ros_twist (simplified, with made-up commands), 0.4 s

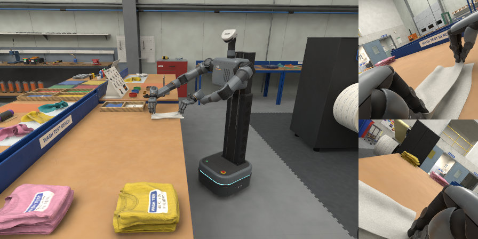R 686 -200 34, 20 36 -91, 58 71 41, 0, tips 15 43 124, 24 50 125, 6 49 125, -13 47 121. L 491 -95 33, 46 -13 -88, -86 -29 -41, 0, tips 16 -42 124, 24 -51 125, 6 -48 125, -13 -48 121. Base. Camera 1475 1349 606, -52 -78 -35, -83 56 1

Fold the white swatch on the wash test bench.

right_twist: {linear: {x: 0.000, y: 0.000, z: 0.000}, angular: {x: 0.00, y: 0.00, z: 0.00}}
right_gripper: {position: 0.005}
right_thumb: {thumb_x: -0.003, thumb_y: -0.076, thumb_z: 0.016}
right_index: {index_x: 0.005, index_y: 0.056, index_z: 0.011}
right_middle: {middle_x: 0.000, middle_y: 0.057, middle_z: 0.010}
right_ring: {ring_x: -0.004, ring_y: 0.050, ring_z: 0.005}
left_twist: {linear: {x: 0.000, y: 0.000, z: 0.000}, angular: {x: 0.00, y: 0.00, z: 0.00}}
left_gripper: {position: 0.000}
left_thumb: {thumb_x: -0.010, thumb_y: 0.092, thumb_z: 0.041}
left_index: {index_x: 0.007, index_y: -0.076, index_z: 0.027}
left_middle: {middle_x: 0.000, middle_y: -0.066, middle_z: 0.018}
left_ring: {ring_x: -0.004, ring_y: -0.040, ring_z: 0.002}
cmd_vel: {linear: {x: 0.000, y: 0.000}, angular: {z: 0.000}}
